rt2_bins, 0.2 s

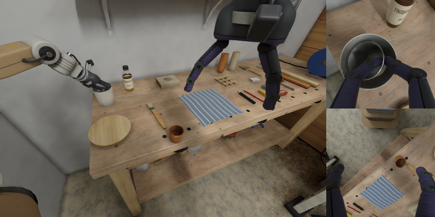R 347 14 319, 0 0 -100, 0 100 0, 126, tips 0 -74 146, 0 74 147. L 521 557 98, 61 3 -79, 26 -95 16, 0, tips 0 13 145, 0 -2 146. Camera 100 38 460, 70 31 -64, 41 -91 0

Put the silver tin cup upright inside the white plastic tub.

0 128 128 128 128 128 128 0 128 128 128 128 128 128 128 129 133 128 128 128 255 128 130 129 128 125 129
